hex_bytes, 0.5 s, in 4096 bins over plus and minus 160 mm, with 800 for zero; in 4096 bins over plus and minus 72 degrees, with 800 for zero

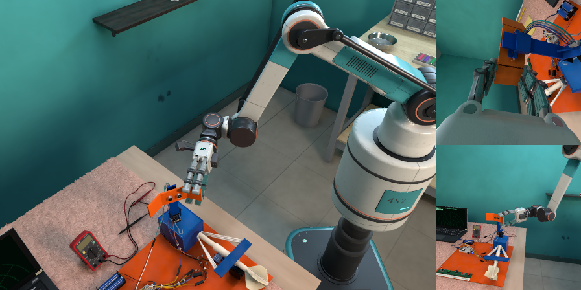R -68 822 660, -22 19 -96, 6 98 18, 57. Camera 1835, 0 69 72, 100 0 0

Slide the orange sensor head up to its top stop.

8006E67CD800800800859
